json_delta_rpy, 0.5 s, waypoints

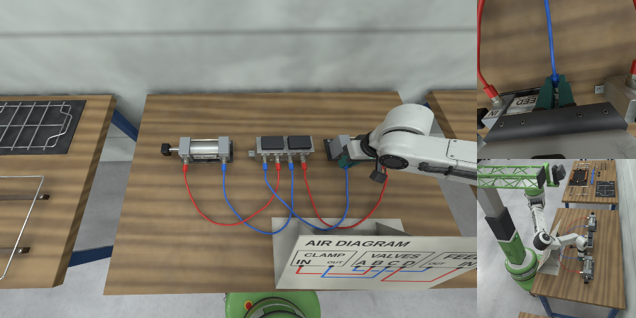R 694 -166 911, -2 0 -100, -1 100 0, 14. Base. Head 0 69. Camera 498 195 1456, 36 0 -93, 0 -100 0

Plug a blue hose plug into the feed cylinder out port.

{"arm": {"position": {"x": 0.3, "y": -0.1, "z": -0.4}, "rotation": {"roll": 0.1, "pitch": 0.3, "yaw": 0.0}, "grip": 0.30}, "head": {"pan": 0.1, "tilt": -0.2}}
